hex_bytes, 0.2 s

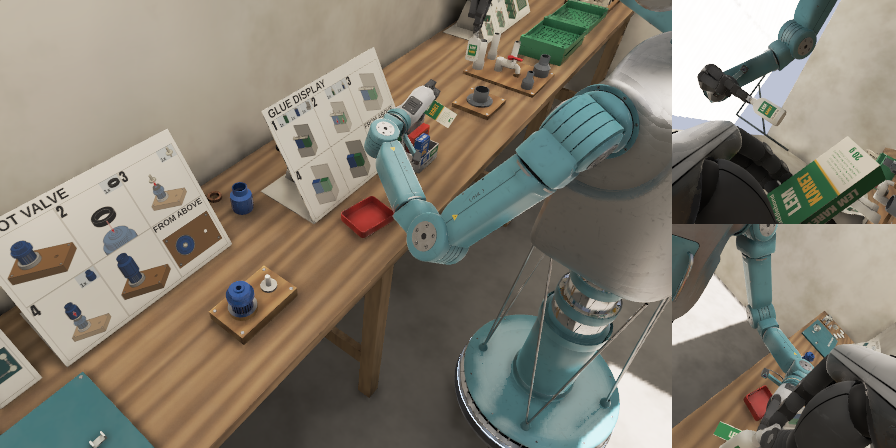R 331 479 1135, -3 100 -6, -49 -7 -87, 0, tips 15 37 124, 16 55 125, 6 45 63. L 229 658 1083, 33 52 79, -49 81 -33, 35, tips 15 -21 124, 21 -70 125, 4 -71 125. Base. Camera 1628, 0 71 71, 100 0 0

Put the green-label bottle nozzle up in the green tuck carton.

800800800800800800FFF80080080080080080080080080083077287386E7BD9CBCAE800800800800800800800800800800800800
